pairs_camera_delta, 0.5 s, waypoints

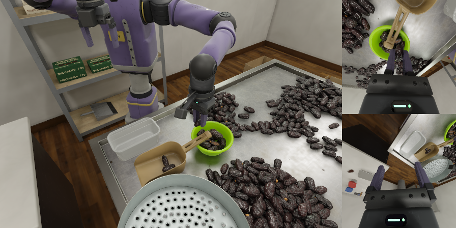R -189 -197 525, 4 74 67, 98 11 -18, 68. L 88 21 582, 6 76 65, -70 -43 57, 16. Camera 536, -4 -75 -66

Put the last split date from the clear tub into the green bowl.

R: position x=+0 y=+0 z=+0 | L: position x=+71 y=+34 z=+12 rotation rx=-0.6 ry=-2.3 rz=-2.1 grip=-1
